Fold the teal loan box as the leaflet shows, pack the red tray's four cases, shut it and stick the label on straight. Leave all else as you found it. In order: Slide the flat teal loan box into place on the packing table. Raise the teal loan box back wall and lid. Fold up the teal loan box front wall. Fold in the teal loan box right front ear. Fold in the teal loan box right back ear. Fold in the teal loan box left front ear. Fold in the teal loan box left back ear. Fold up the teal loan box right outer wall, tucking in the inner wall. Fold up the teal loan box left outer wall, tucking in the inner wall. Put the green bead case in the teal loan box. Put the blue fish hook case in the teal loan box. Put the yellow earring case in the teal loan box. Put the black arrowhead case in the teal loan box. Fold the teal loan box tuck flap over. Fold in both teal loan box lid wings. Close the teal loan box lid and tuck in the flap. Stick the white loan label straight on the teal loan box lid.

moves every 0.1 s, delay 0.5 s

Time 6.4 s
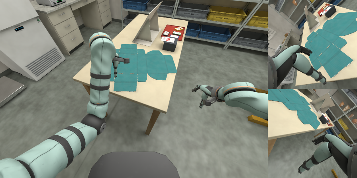C554 R584615318500600500501500600080t513490603i518589604m503589605e631562237 L479591350500600500499500400081t513510603i518411604m503410605e459601281 E500545

B500549460
B501552458
B501554456
B501557454
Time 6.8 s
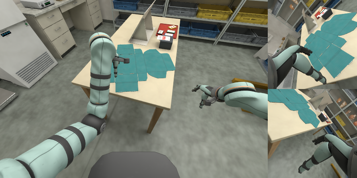C554 R584614318500600500501500600080t513490603i518589604m503589605e631562236 L479591350500600500499500400081t513510603i518411604m503410605e459601281 E500545

B501559452
B501561450
B502563448
B502565447
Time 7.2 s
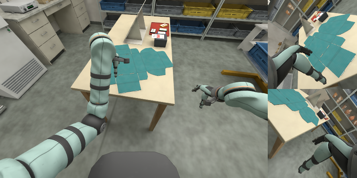C554 R584614318500600500501500600080t513490603i518589604m503589605e630563236 L479591350500600500499500400081t513510603i518411604m503410605e458601282 E500545

B501567446
B501568445
B502570443
B502571442
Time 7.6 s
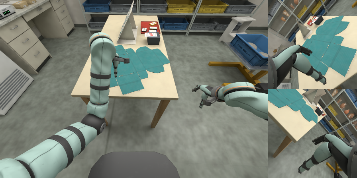C554 R584614318500600500501500600080t513490603i518589604m503589605e630563236 L479591350500600500499500400081t513510603i518411604m503410605e458601282 E500545

B502572441
B502573441
B503573441
B503574440
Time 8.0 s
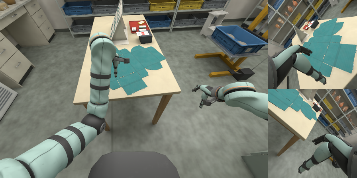C554 R584614318500600500501500600080t513490603i518589604m503589605e629563236 L479591350500600500499500400081t513510603i518411604m503410605e458601282 E500545

B502574439
B502574439
B502574440
B502574441
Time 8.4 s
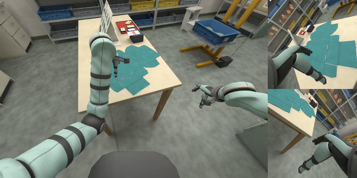C554 R584614318500600500501500600080t513490603i518589604m503589605e629563236 L479591350500600500499500400081t513510603i518411604m503410605e458601282 E500545

B502574440
B502573440
B502571442
B503571442
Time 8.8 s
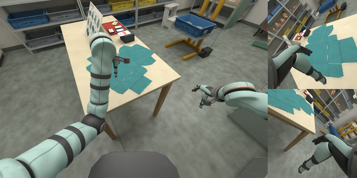C554 R584614318500600500501500600080t513490603i518589604m503589605e630563236 L479591350500600500499500400081t513510603i518411604m503410605e458601282 E500545

B503570443
B502569444
B501566446
B501565447
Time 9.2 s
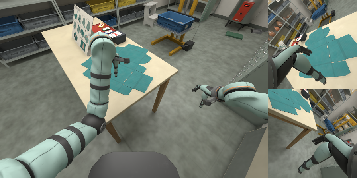C554 R585614318500600500501500600080t513490603i518589604m503589605e630563236 L479591350500600500499500400081t513510603i518411604m503410605e458601282 E500545

B502563449
B502561450
B501559452
B501557454
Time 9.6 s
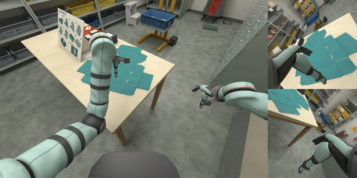C554 R585614318500600500501500600080t513490603i518589604m503589605e630562235 L479591350500600500499500400081t513510603i518411604m503410605e459601281 E500545

B501555456
B500551458
B500548460
B501546462
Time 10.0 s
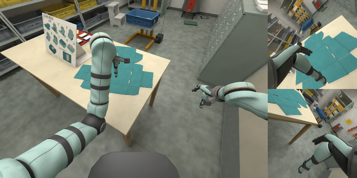C554 R585615318500600500501500600080t513490603i518589604m503589605e631563236 L479591350500600500499500400081t513510603i518411604m503410605e459601281 E500545

B501544465
B500541467
B500537470
B500533473
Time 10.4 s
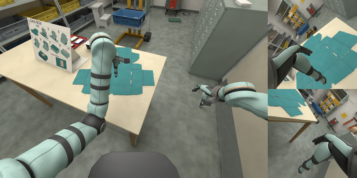C554 R585614318500600500501500600080t513490603i518589604m503589605e632562236 L480591350500600500499500400081t513510603i518411604m503410605e460601281 E500545

B500530475
B500527478
B500524481
B500520484
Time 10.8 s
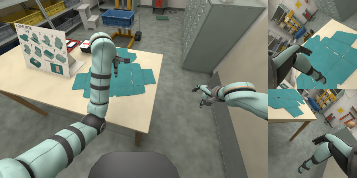C554 R585614318500600500501500600080t513490603i518589604m503589605e632562237 L479591350500600500499500400081t513510603i518411604m503410605e460601281 E500545

B500516486
B500513489
B500509493
B500505496
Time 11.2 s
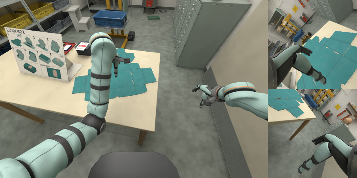C554 R585614318500600500501500600080t513490603i518589604m503589605e632562237 L479591350500600500499500400081t513510603i518411604m503410605e460601281 E500545

hold
hold
hold
R499498500
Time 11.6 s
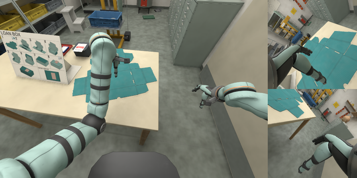C554 R585614318500600500501500600080t513490603i518589604m503589605e633562238 L479591350500600500499500400081t513510603i518411604m503410605e461601281 E500545

R497497506502499500500
R494497515505498501500e495519506
R492497525508498502500e490532510
R489497534510498502500e485540515
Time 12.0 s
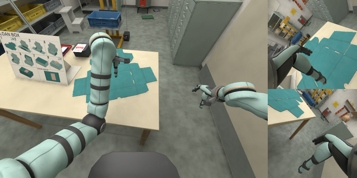C554 R585615318500600500501500600080t513490603i518589604m503589605e633562238 L479591350500600500499500400081t513510603i518411604m503410605e461601280 E500545

R485496541512497502500e478546520
R479497545512496502500e469551524
R473499546512496502500e459552528
R465501546511496502500e450549530
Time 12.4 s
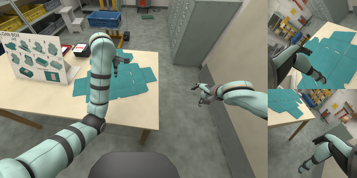C554 R583614323499600505499495600080t513490603i518589604m503589605e631570241 L479591350500600500499500400081t513510603i518411604m503410605e461601281 E500545

R457502543509496501500e442544532
R450503538508495500500e436536531
R443504532506494499500e434528528
R440503525504493498500e435519524
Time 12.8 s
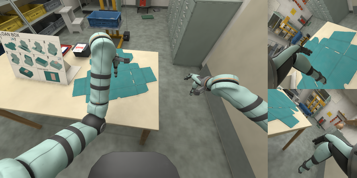C554 R576614342495598520494479598080t513490603i518589604m503590605e618591251 L479591350500600500499500400081t513510603i518411604m503410605e460601280 E500545

R440502518503492498500e439512520
R445500512502493498500e448506514
R454499506501494498500e459502510
R467498502501495499500e471500506
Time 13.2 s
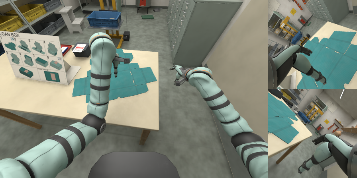C554 R557616362491595531488468594080t513490603i518589604m503590605e592606265 L479591349500600500499500400081t513510603i518411604m503410605e461601280 E500545

R482498500e485499503
Re495499502
hold
R500499499
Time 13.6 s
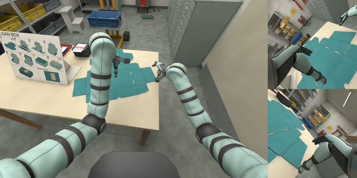C554 R532617369490594532476466591080t513490603i518589604m503590605e569610272 L479591349500600500499500400081t513510603i518411604m503410605e461601280 E500545

hold
L494500502501500500500
R500499499 L479505511504500500500e459504508
R500500499e507497503 L466510519507500500500e430503510
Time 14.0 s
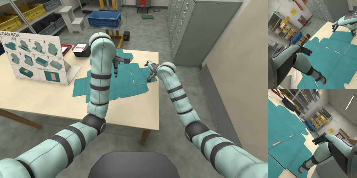C554 R526617370490594533473466590080t513490603i518589604m503590605e565610273 L479591349500600500499500400081t513510603i518411604m503410605e461601280 E500545

R498501499e510496504 L460512522508500499500e431500505
Re507496503 L459513522508500499500e445500498
R501500499 L460512522508501499500
R501500499500499500500 L461511522509501500500
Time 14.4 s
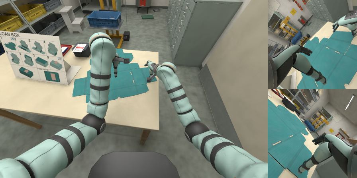C554 R525617370490594533473466590080t513490603i518589604m503590605e565610273 L477592351500600501499501400081t513510603i518411604m503410605e453602282 E500545

R501501499 L461512522509500500500
R500501499 L461512522509500499500
R500501499 L460512523509500499500
R500501499 L460512523509500500500
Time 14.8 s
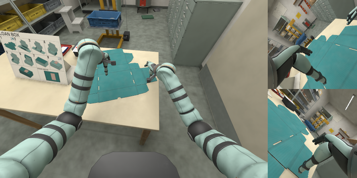C554 R526618370490594533473466590080t513490603i518589604m503590605e569609273 L461598361500599513499513401081t513510603i518411604m503410605e429602282 E500545

L461514522509500500500
R501500499 L462515521509500500500
R501501499 L463517521509500500500
R500501499 L463519521508500500500
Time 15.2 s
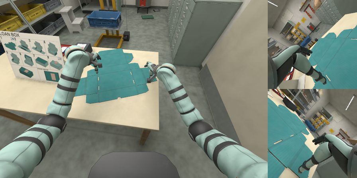C554 R526619370490594533473466590080t513490603i518589604m503590605e569609273 L444604373501597525498525403081t513510603i518411604m503410605e416601279 E500545

R500500499 L464521521508500500500
R501500499 L469518518508500500500
L482509509
hold
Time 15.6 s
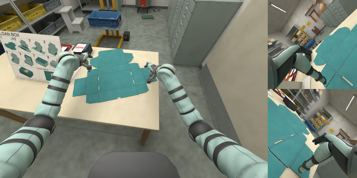C554 R526620370490594533473466590080t513490603i518589604m503590605e569609273 L427610384501593536498536407081t513510603i518411604m503410605e409599277 E500545

hold
hold
hold
hold
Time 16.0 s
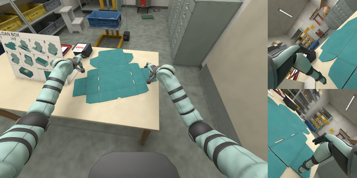C554 R526621370490594532473466590080t513490603i518589604m503590605e569609272 L413619393502589546498546411081t513510603i518411604m503410605e407595278 E500545

R500497498 L501497498
hold
L501497498
hold
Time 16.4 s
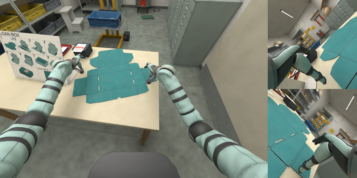C554 R526621370490594533473466590080t513490603i518589604m503590605e569609272 L412619393501589546498546411081t513510603i518411604m503410605e407595279 E500545

hold
R500511499 L500510498
R498522499 L499522497
R497523499 L500523497
R495520500500499500500 L502519496
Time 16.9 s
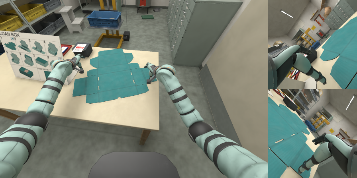C554 R526621370490594533473466590080t513490603i518589604m503590605e569610272 L412619393501589546498546411081t513510603i518411604m503410605e407595278 E500545

R492511503 L507511494499500500500
R491503503501499500500e499495507 L511504493498501501500
R497500491500499500500 L513500494498501501500
R505501478497500499500 L513499495498501500500
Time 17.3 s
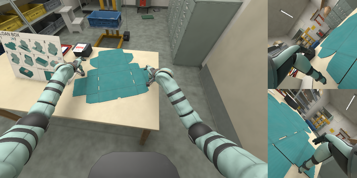C554 R525629370490594532473466590080t513490603i518589604m503590605e569611271 L412627392501589546498546411081t513510603i518411604m503410605e408597278 E500545

R509501470496500499500t502500500 L516499495499502500500
R511501465496500499500 L519499495499502500500t503501500
R511501463496500499500t502499500 L521499495499502500500t504502500
R510502463496500499500t502498500 L521499495499502499500t505502500
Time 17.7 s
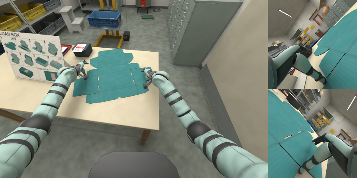C554 R522632370490594532471466590080t511490603i518589604m503590605e569611271 L416631390501590544497544410081t511510603i518411604m503410605e409599276 E500545

R508501467496500499500 L518499495499502499500t506502500
R506501474497500499500t503499500 L515499495499502500500
R504500485 L509499497t505502500
R502500494499500500500
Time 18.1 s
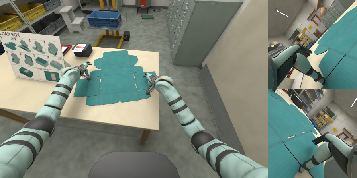C554 R526633355492596527470472591080t512490603i518589604m503590605e572616261 L423631388502591542494542410081t510509603i518411604m503410605e412602276 E500545

Lt505502500
Rt503501501
R500499499t503502501
L501499499 B500498502
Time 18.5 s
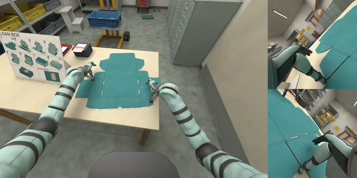C554 R528633345493597523470476592080t512488603i518589604m503590605e575619253 L429631386503591541492541409081t512510603i518411604m503410605e413603275 E500545

Lt505502500 B500493506
B501488510
Rt504503501 L503499499500500500500 B501483515
Lt504504499 B501478519
Rt502505502 B502473523
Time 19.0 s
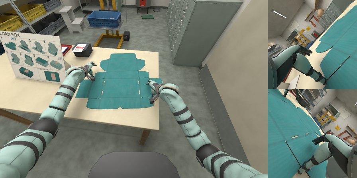C554 R528633344493597522470477592080t512488603i518589604m503590605e575619253 L429631387504591541492541409081t512510603i518411604m503410605e414603275 E500545

Lt505505498 B502468527
Rt502505502 B502464531
Rt502505502 Lt504505498 B503460535
R501499500t502506502 Lt506505498 B504456539
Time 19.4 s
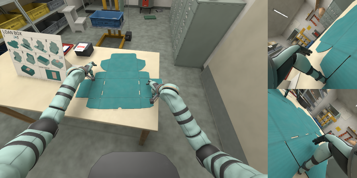C554 R528633344493597522470477592080t514487602i518589604m503590605e576619254 L430631387504591540491541409081t513509604i518411604m503410605e415603275 E500545

Lt505505499 B504451542
Lt504504499 B504447545
Lt506504499 B505445548
Rt503505502 Lt505504499 B505442551
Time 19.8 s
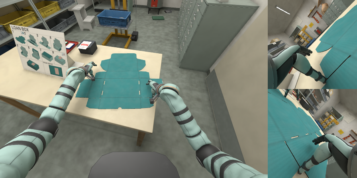C554 R528633344493597522470477592080t513488603i518589604m503590605e577619255 L430631387504591540491541409081t513510603i518411604m503410605e415603274 E500545

B505439553
Lt504503499 B506436555
B507434557
Lt503503499 B507432559
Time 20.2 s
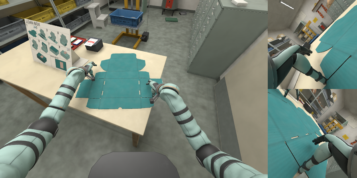C554 R528633344493597522470477592080t513489603i518589604m503590605e577619255 L430631387504591540491541409081t513511603i518411604m503410605e415603274 E500545

B507430560
B507429561
Rt501505502 B507428562
B507428563
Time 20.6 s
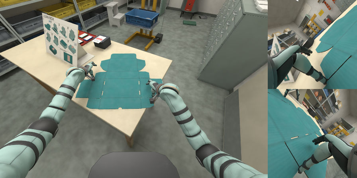C554 R528633345493597522470477593080t513490603i518589604m503590605e578619256 L430631387504591540491541409081t514511603i518411604m503410605e416603274 E500545

Rt500504501 B507428563
B507428562
B507429561
B507429561
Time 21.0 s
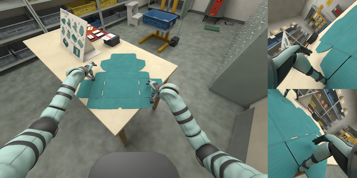C554 R528633345493597522470477593080t514490603i518589604m503590605e578619256 L429631387504591540491541409081t513511603i518411604m503410605e416603274 E500545

B507430561
Rt501503501 Lt503503499 B507433559
B506434557
Rt501503501 Lt503502499 B506436555
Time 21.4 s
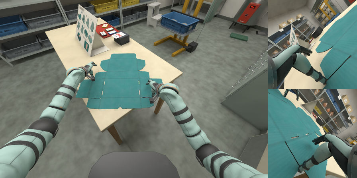C554 R528633345493597522470477593080t513491604i518589604m503590605e577619256 L429631387504591540491541409081t513511603i518411604m503410605e416603274 E500545

Lt503502499 B506439553
Lt504501499 B505442550
Rt500503501 Lt504501500 B505445548
Lt502501500 B505448545
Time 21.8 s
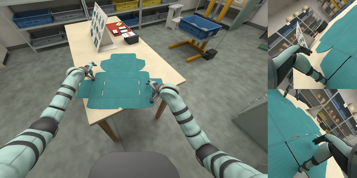C554 R528633345493597522470477593080t513490603i518589604m503590605e577619256 L429631387504591540491541409081t513511603i518411604m503410605e415603274 E500545

B504451542
Lt503501499 B503456538
L499499499t504502499 B503460534
B503464531
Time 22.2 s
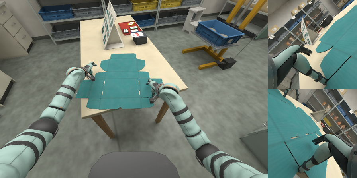C554 R528633344493597522470477593080t513489603i518589604m503590605e576619255 L429631387504591541491541409081t513511603i518411604m503410605e415603274 E500545

Lt502502499 B502469528
Lt500502499 B501474523
Lt499501499 B501478519
Lt501501499 B501483515
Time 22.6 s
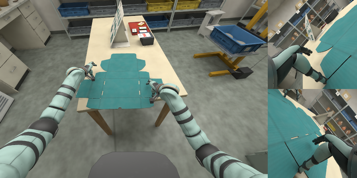C554 R528633344493597522470477593080t513489603i518589604m503590605e575619255 L429631387504591540491541409081t514510603i518411604m503410605e414603275 E500545

Lt498500499 B501488510
Lt501501500 B501493506
Lt499500500
Rt498504501 Lt503501500
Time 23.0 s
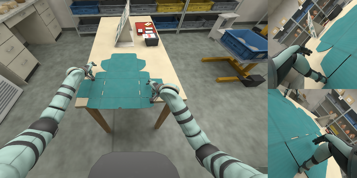C554 R528633344493597522470477593080t513489603i518589604m503590605e575619254 L429631387504591540492541409081t514511603i518411604m503410605e413603275 E500545

Rt498504501 Lt502500500
Lt499500500
Lt502500500
hold
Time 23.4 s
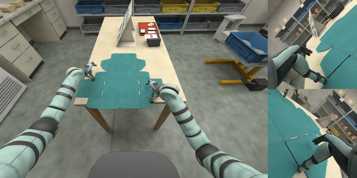C554 R528633344493597522470477593080t514489603i518589604m503590605e574619254 L429631387504591541492541409081t513510602i518411604m503410605e413603275 E500545

Lt501500500
Lt502500500
hold
Lt500500501
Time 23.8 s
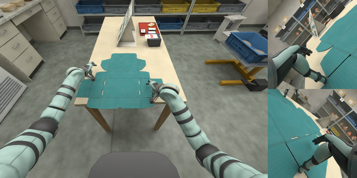C554 R528633344493597522470477593080t513489603i518589604m503590605e574619253 L429631387504591540492541409081t514510602i518411604m503410605e413603275 E500545

R503499497500500500500 L503499497t502500500
R510500490500501500500 L510500490498501500500
R517501484499502500500t499502500 L517502483496502501500
R522502479498503499500 L522501477495502501500t502502499
R525502477498504499500t501500499 L525501474495503500500t501502499
R526502476497504499500t502499499 L525501473496503500500t503503499
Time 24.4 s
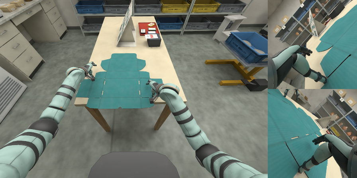C554 R528633344493597521470477593080t513490603i518589604m503590605e575619253 L429631387504591541492541409081t514510603i518411604m503410605e413603275 E500545

R525502477497504499500 L524501474497503500500
R521500480498504500500t503500500 L521500477497503500500
R516499484498503500500t503502501 L515500482498502500500t502501499
R508499491 L508500491
